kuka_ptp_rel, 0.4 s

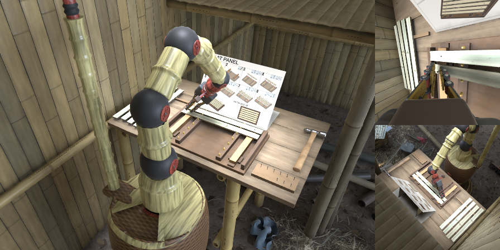R joints -3 -4 51 89 50 49 -31, 544 193 859, 7 59 -81, -1 -81 -59, 12. Torso joints 75. Base. Camera -522 -485 1713, 66 44 -61, 54 -84 -2

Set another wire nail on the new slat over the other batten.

PTP_REL {A1 2.27, A2 -2.64, A3 -2.64, A4 1.36, A5 -3.11, A6 3.77, A7 2.49}
GRIP(15.0)
